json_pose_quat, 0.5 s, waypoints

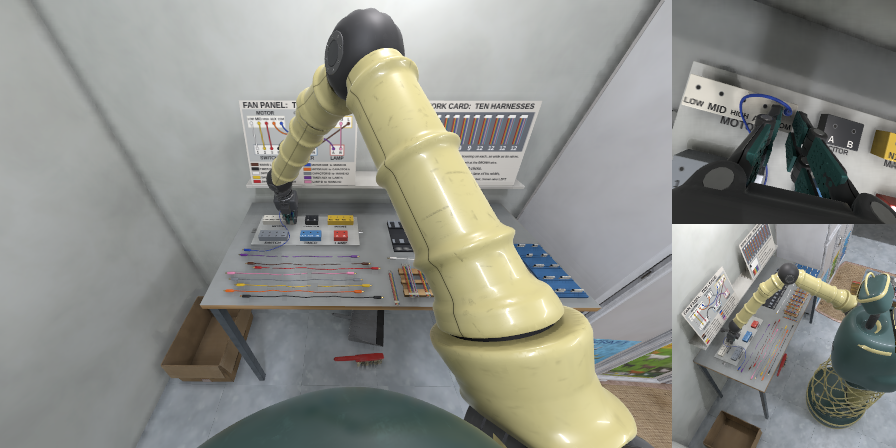R 895 -79 54, 31 -10 -94, -32 -95 0, 17. Base. Head -18 40. Camera 131 -27 638, 73 -24 -64, -31 -95 0
{"arm": {"position": [0.895, -0.079, 0.054], "rotation": [0.025, 0.973, -0.159, 0.166], "gripper": 0.017}, "base": [0.000, 0.000, 0.000], "head": [-0.315, 0.699]}

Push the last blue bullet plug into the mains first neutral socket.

{"arm": {"position": [0.852, -0.047, 0.197], "rotation": [-0.031, 0.966, -0.230, 0.117]}}
